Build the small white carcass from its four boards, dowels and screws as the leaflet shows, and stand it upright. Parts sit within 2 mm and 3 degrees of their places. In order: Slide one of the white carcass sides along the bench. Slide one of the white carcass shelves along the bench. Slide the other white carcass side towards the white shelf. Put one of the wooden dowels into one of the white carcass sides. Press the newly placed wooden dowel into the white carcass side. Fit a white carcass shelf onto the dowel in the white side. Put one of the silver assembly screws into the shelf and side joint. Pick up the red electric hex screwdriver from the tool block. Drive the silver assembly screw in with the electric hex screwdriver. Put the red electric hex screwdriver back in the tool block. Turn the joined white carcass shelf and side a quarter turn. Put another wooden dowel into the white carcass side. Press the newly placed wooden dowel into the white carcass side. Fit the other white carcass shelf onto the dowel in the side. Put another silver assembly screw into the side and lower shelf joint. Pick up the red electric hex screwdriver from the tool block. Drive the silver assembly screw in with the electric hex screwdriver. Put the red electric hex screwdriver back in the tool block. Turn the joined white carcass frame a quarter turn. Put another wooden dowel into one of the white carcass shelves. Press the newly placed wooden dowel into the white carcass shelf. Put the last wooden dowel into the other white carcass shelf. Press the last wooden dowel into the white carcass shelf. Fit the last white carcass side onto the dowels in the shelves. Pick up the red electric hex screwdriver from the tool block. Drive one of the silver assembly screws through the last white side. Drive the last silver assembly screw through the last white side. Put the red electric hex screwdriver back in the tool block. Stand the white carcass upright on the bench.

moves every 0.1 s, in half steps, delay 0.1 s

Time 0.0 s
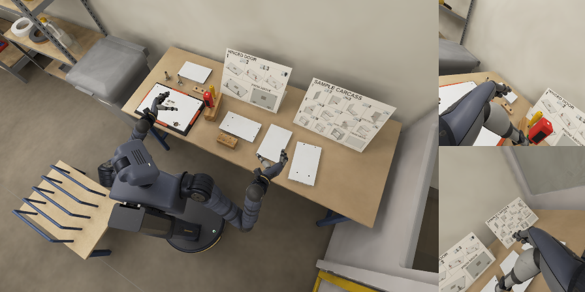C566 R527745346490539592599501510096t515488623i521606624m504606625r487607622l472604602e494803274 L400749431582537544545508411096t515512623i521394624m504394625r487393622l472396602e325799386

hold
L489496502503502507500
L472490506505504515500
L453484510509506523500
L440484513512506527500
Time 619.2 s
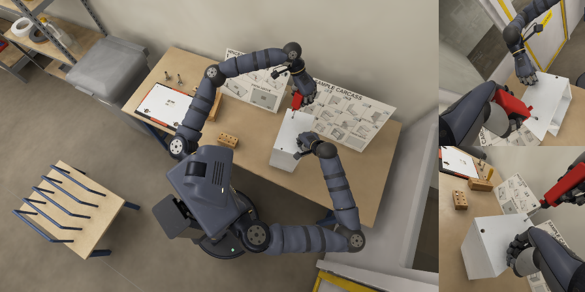C566 R565752355500600502479498598001t515542620i521556622m504561623r487566622l472568609e585722255 L560715396502600503438498578035t518478624i523427625m504429625r488440620l472417610e471682411

Lt493453478m501514495r500496501
L507524506
Lt489453478i499532489r500502500
L505524505r500505499
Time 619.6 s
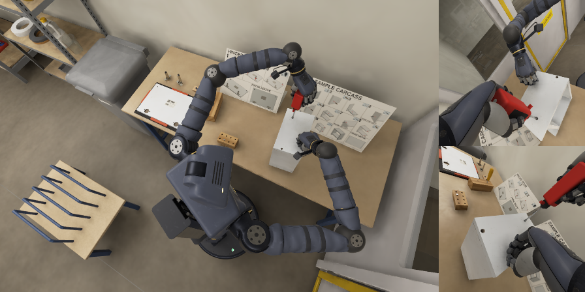C566 R565752355500600502479498598001t515542620i521556622m504561623r487566622l472568609e585722255 L560715396501600504438498578034t521478624i521427626m503430624r488436621l472417610e471682411

hold
Li502533488r500497501
hold
hold
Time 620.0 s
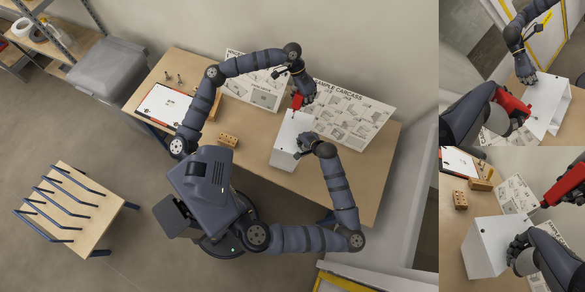C566 R564752355500600502479498598001t515542620i521556622m504561623r487566622l472568609e585722255 L560715396501600504437498578034t523478624i522427626m503431624r487438621l472417610e471682411

L505524505i497531489m501513496r500501500
Li496530490r500503499
L505524505
Lt493455479i497531489m501516494r501500500
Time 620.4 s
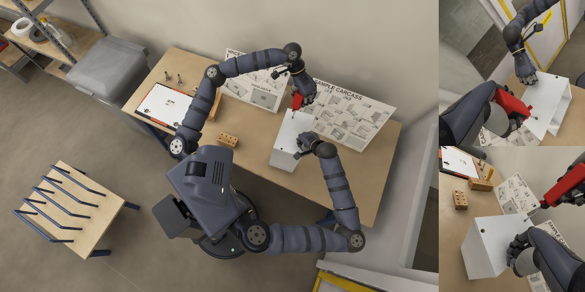C566 R564752355500600502479498598001t515542620i521556622m504561623r487566622l472568609e585722255 L560715396501600504438498578035t518477624i523426626m503429625r487437621l472417610e471682411

L505526507
hold
Li499533488m502515495
hold
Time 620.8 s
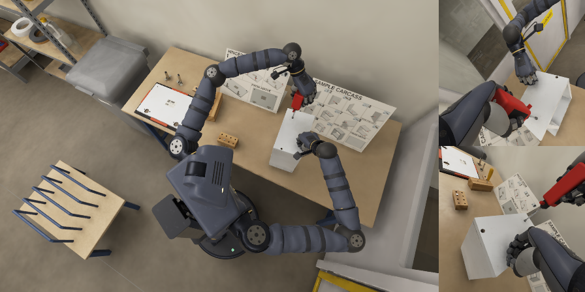C566 R564752355500600502479498598001t515542621i521556622m504561623r487566622l472568609e585722255 L560715396501600504437498578034t521477624i521426626m503430624r488437621l472417610e471682411

hold
Lt491454478r500502499
hold
L507526506
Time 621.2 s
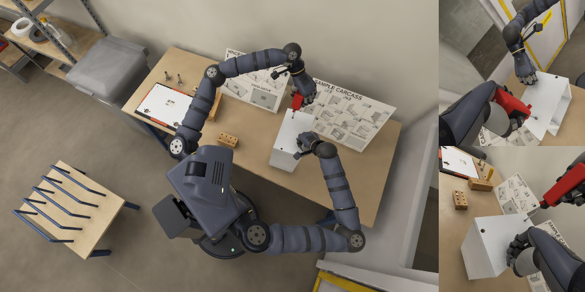C566 R564752355500600502479498598001t515542620i521556622m504561623r487566622l472568609e585722255 L560715396501600504438498578034t521478624i521426626m503430625r488437621l472417610e471682411

hold
hold
Lt499453478i500531490m501512496
hold
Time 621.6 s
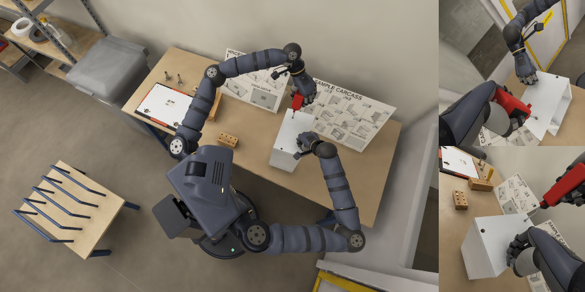C566 R564752355500600502479498598001t515542620i521556622m504561623r487566622l472568609e585722255 L560716396501600504437498578034t524478624i520426626m503432624r488438621l472417610e471682411

hold
L505526507t494454478i500532489
hold
Lt490455479i502531490
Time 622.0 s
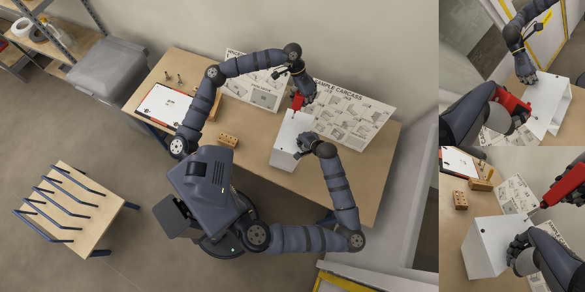C566 R564752355500600502479498598001t516542620i521556622m504561623r487566622l472568609e585722255 L560716396501600504438498578030t533476623i517426625m503435624r488438621l472417610e472682411

hold
hold
hold
hold
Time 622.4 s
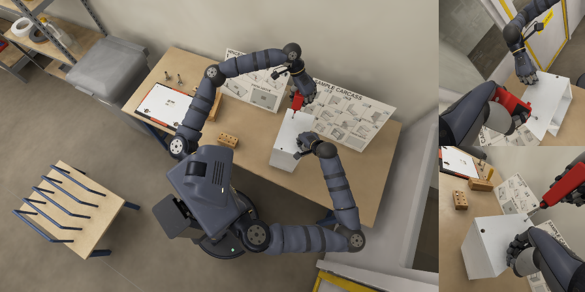C566 R564752355500600502479498598002t516542621i521556622m504561623r487566622l472568609e585722255 L560716396502600503437498578030t533475623i518426625m503435624r488438621l472417610e471683411

L505526505
hold
hold
hold
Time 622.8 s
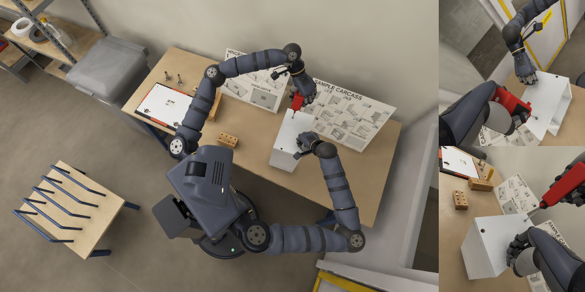C566 R564752355500600502479498598002t516542621i521556622m504561623r487566622l472568609e585722255 L560716396502600504438498578030t534475623i518426625m503435624r488438621l472417610e471682411

hold
hold
hold
L505528507
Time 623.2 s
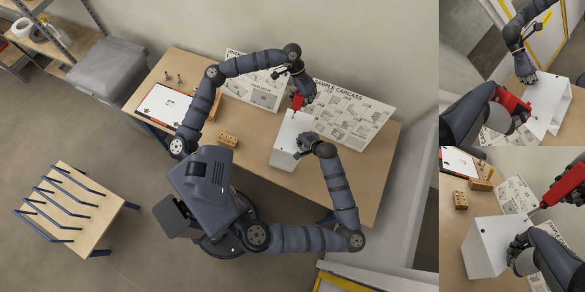C566 R564752355500600502479498598002t516542621i521556622m504561623r487566622l472568609e585722255 L560716396502600504438498578030t534475623i518426625m503435624r488438621l472417610e471682411

hold
hold
hold
L505526503
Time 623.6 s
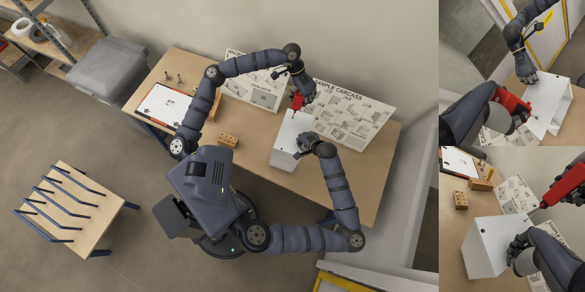C566 R564752355500600502479498598002t516542621i521556622m504561623r487566622l472568609e585722255 L560716396502600503437499578029t534475622i517426625m503435624r488438621l472417610e471683411

hold
hold
hold
hold
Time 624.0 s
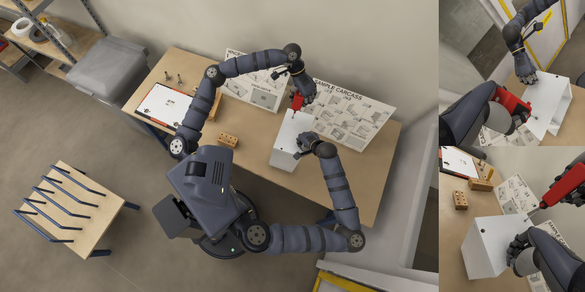C566 R564752355500600502479498598002t516542621i521556622m504561623r487566622l472568609e585722255 L560716396502600504438498578030t534475623i518426625m503435624r488438621l472417610e471683411

hold
hold
hold
hold
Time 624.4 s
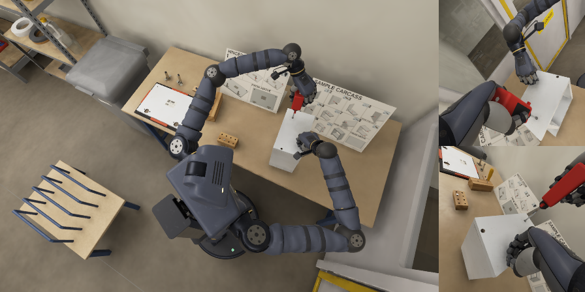C566 R564752355500600502479498598002t516542621i521556622m504561623r487566622l472568609e585722255 L560716396502600503437498578029t535475622i517426625m503435624r488438621l472417610e471683411

hold
hold
hold
hold
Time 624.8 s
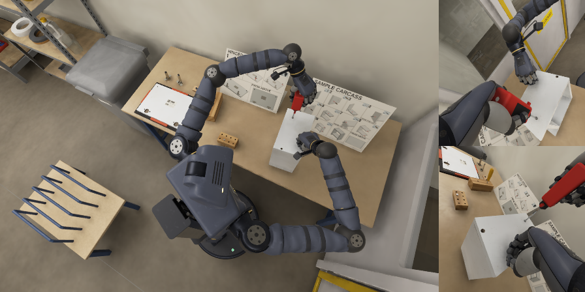C566 R564752355500600502479498598002t516542621i521556622m504561623r487566622l472568609e585722255 L560716396502600504438498578030t534475623i518426625m503435624r488438621l472417610e471683411

hold
L505526507
L508526510497504505500
L510528512
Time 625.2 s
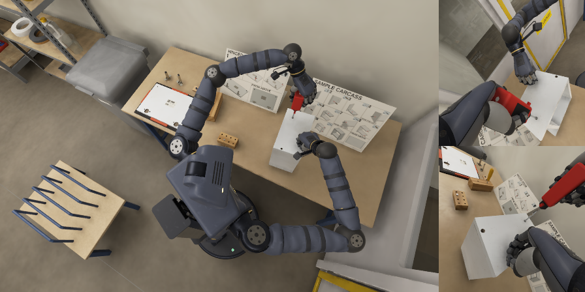C566 R564752355500600502479498598002t516542621i521556622m504561623r487566622l472568609e585722255 L560716396501600504438498579030t534475623i518426625m503435624r488438621l472417610e472683411

L510528510497504505500
L510528510496504507500
L512528511496506507500
L512528511494506507500
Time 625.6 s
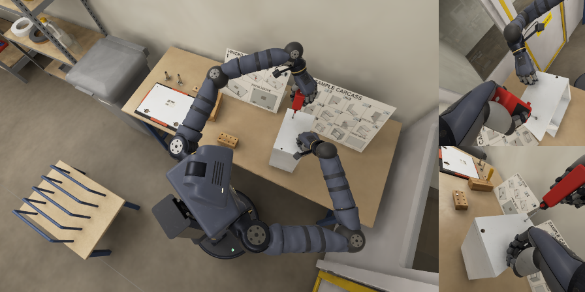C566 R564752355500600502479498598002t516542621i521556622m504561623r487566622l472568609e585722255 L561716397499600501438499578030t534475623i518426625m503435624r488438621l472417610e474684410

L510528510494506507500
L508530510
L507528506
hold
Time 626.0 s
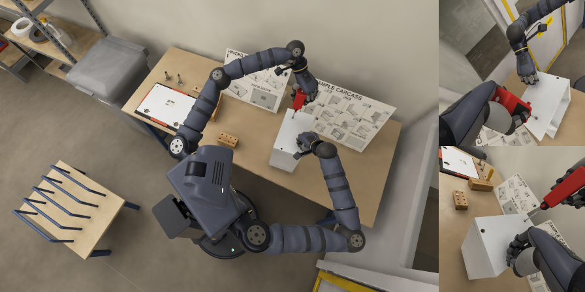C566 R564752355500600502479498598002t516542621i521556622m504561623r487566622l472568609e585722255 L562716398497600498437500578029t535475622i517426625m503435624r488438621l472417610e476684409

L505528505499508504500
L505526505
hold
L505526503
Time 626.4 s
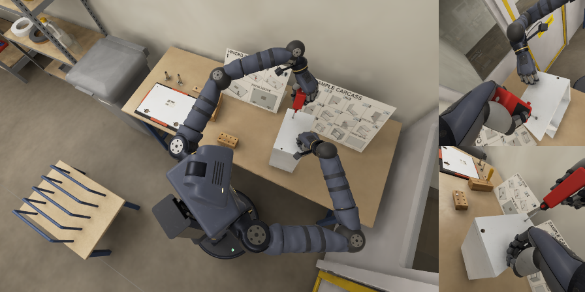C566 R564752355500600502479498598002t516542621i521556622m504561623r487566622l472568609e585722255 L562717398497600498437499578029t535475622i517426625m503435624r488438621l472417610e477685409

L503526503
L503526503
hold
L503526505
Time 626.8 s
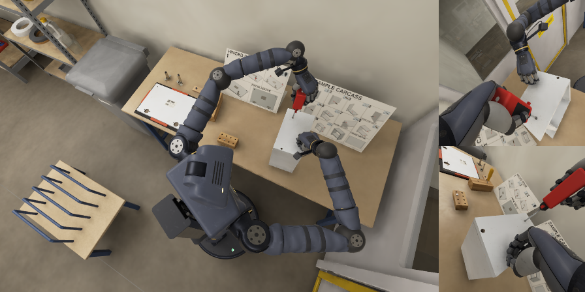C566 R564752355500600502479498598002t516542621i521556622m504561623r487566622l472568609e585722255 L562717398497600498437499577029t535475622i517426625m503435624r488438621l472417610e476685409

hold
L503526503
hold
L503528503
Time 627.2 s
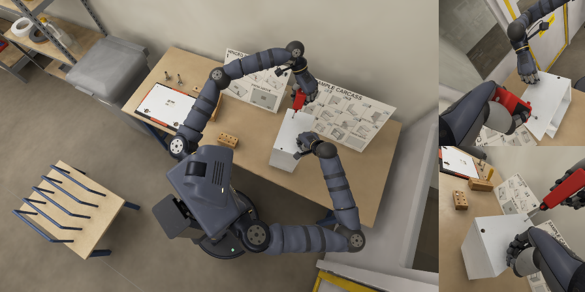C566 R564752355500600502479498598002t516542621i521556622m504561623r487566622l472568609e585722255 L562717399497600498436499577029t536475622i517426625m503435624r488438621l472417610e476685409

hold
hold
hold
hold
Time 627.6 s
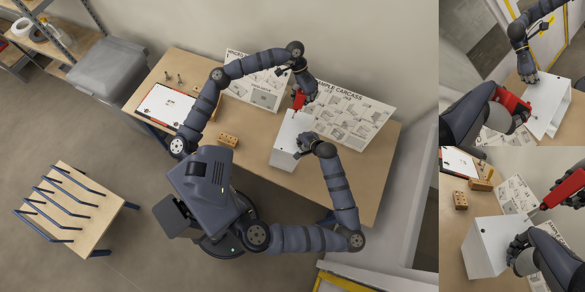C566 R564752355500600502479498598002t516542621i521556622m504561623r487566622l472568609e585722255 L562717399497600498436499577029t536475622i517426625m503435623r488438621l472417610e476685409

hold
hold
hold
hold
hold
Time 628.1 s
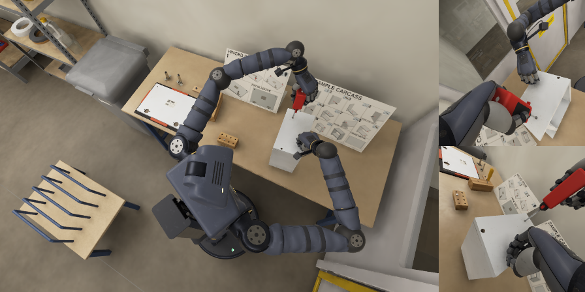C566 R564752355500600502479498598002t516542621i521556622m504561623r487566622l472568609e585722255 L562717399497600498436499577029t536475622i517426625m503435624r488438621l472417610e476685409

hold
hold
hold
hold
hold
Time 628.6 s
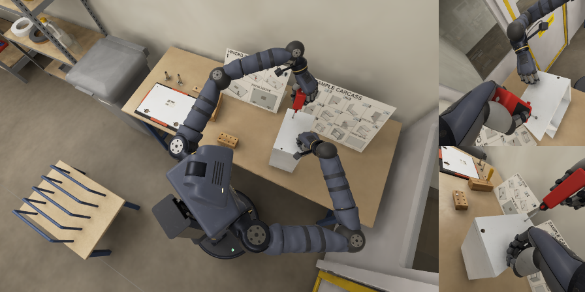C566 R564752355500600502479498598002t516542621i521556622m504561623r487566622l472568609e585722255 L562717399497600498436499577029t536475622i517426625m503435624r488438621l472417610e476685409

hold
hold
hold
hold
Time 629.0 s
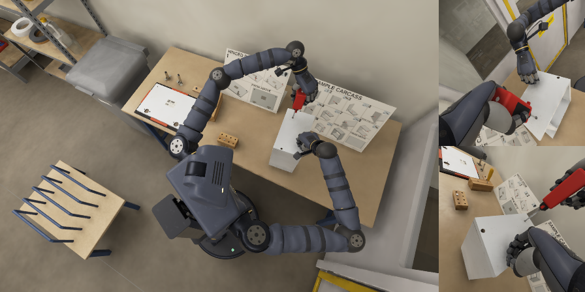C566 R564752355500600502479498598002t516542621i521556622m504561623r487566622l472568609e585722255 L562717399497600498436499577029t536475622i517426625m503435624r488438621l472417610e476685409

hold
hold
hold
hold
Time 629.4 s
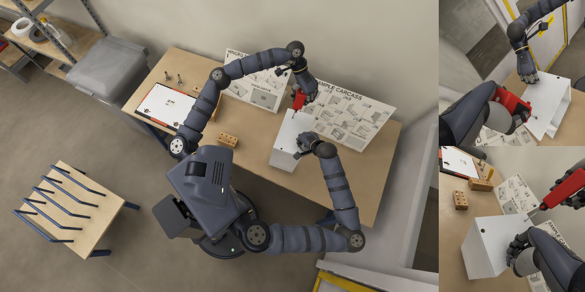C566 R564752355500600502479498598002t516542621i521556622m504561623r487566622l472568609e585722255 L562717399497600498437499577029t536475622i517426625m503435624r488438621l472417610e476685409

hold
hold
hold
hold
hold
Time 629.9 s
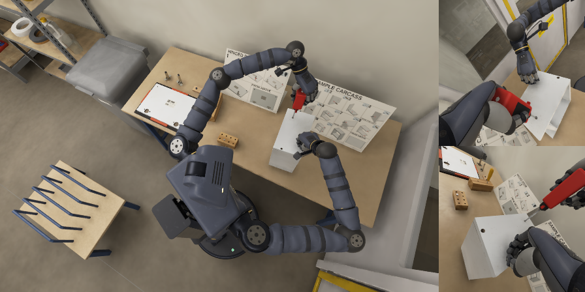C566 R564752355500600502479498598002t516542621i521556622m504561623r487566622l472568609e585722255 L562717398497600498437499577029t536475622i517426625m503435624r488438621l472417610e476685409

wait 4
L503516503500500502500
L503506503500490500500
L503502505500490500500
L505500505500492500500
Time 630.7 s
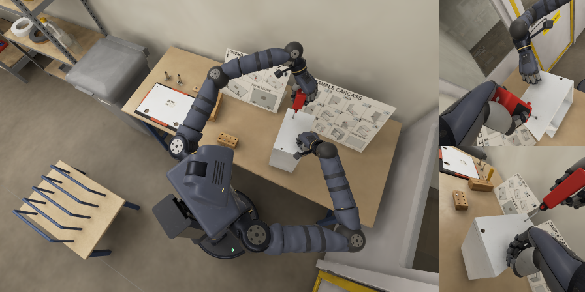C566 R564752355500600502479498598002t516542621i521556622m504561623r487566622l472568609e585722255 L562717398497600499431499573030t534475623i518426625m503435624r488438621l472417610e474684410

R504534499 L505496505500490500500
L503492503500490500500
L504486501500492498500t492456479m501510496
L504478501498496498500
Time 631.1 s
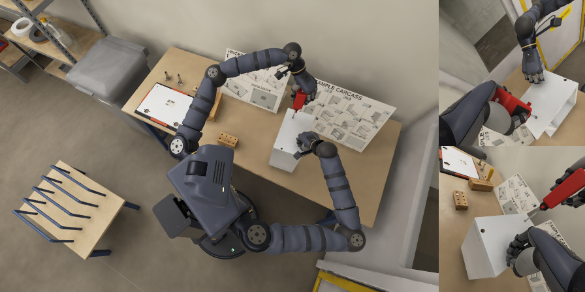C566 R565752355499600502479498598002t516542621i521556622m505561623r487566622l472568609e585722255 L562717399497600499425498567032t530476623i519426626m503433624r488438621l472417610e472683411

L504474501498498500500
L505476503t497455478m501513495
L505484503
Lt498455478
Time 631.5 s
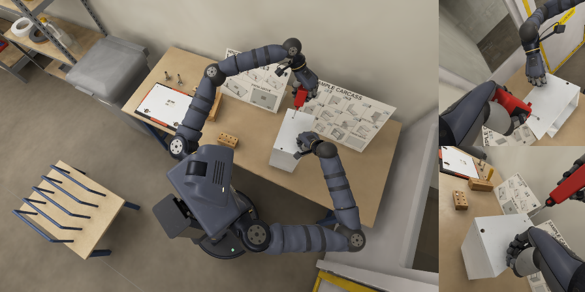C566 R565752355500600502479498598002t516541621i521556622m504561623r487566622l472568609e585722255 L562711399498600498424500565032t529476623i519425626m503432625r488438621l472417610e471680410

hold
hold
Lt499455478
hold
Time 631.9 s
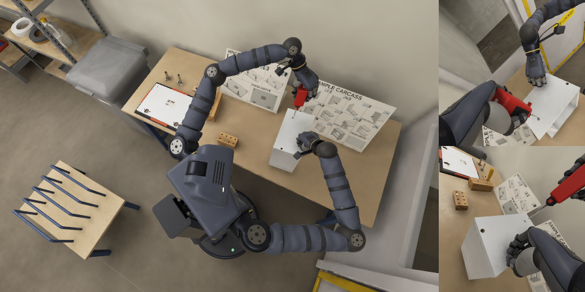C566 R564752355500600502479498598002t516541621i521556622m504561623r487566622l472568609e585722255 L562710399498600498424500565032t530476623i519426626m503432625r488438621l472417610e471680410

L505502505
hold
hold
L503502503
Lt498455478
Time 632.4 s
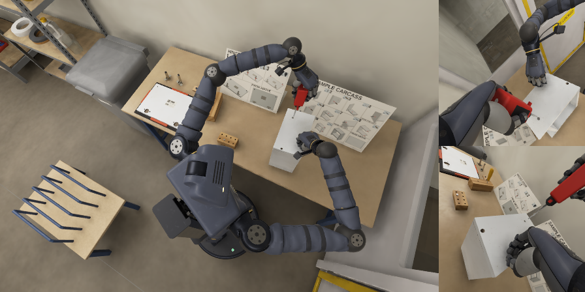C566 R564752355500600502479498598002t516541621i521556622m504561623r487566622l472568609e585722255 L562711399498600498424500565031t532476623i519426626m503433624r488438621l472417610e471680410

L500502502
R502524498 L475502501498504500500
R502512498 L445502498496508499500
R502498498 L419506497494514499500t498456478m501511496
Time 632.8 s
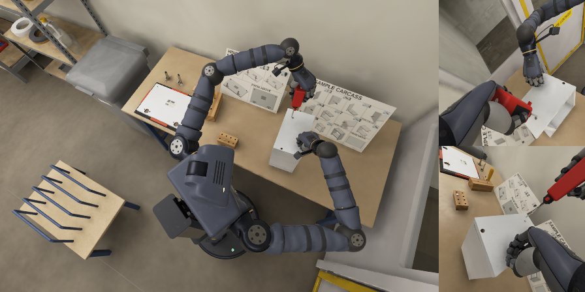C566 R565752355499600501478499598004t516541621i521557623m504562623r487566622l472568609e585721255 L558711398498600498426500567031t533475623i519426626m503433624r488438621l472417610e468680411

R500482500500500500500 L405514494495520497500
R498462500502500498500 L402524491494524499500
R498450500502500498500t500497500i500501500 L402534489494526499500
R498466500 L410542492496526501500
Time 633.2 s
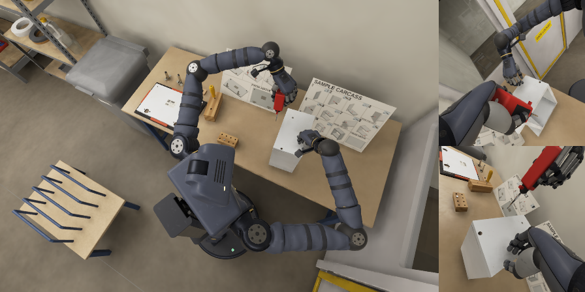C566 R565746355500600501479498598018t515531624i521564625m504565625r487566622l472568609e585720256 L538715397500600494437504577030t535475623i519426626m504434624r488438621l472417610e450684420

R498488500 L446530496498516502500
L484510499
hold
R503500497 L503498497500500500500
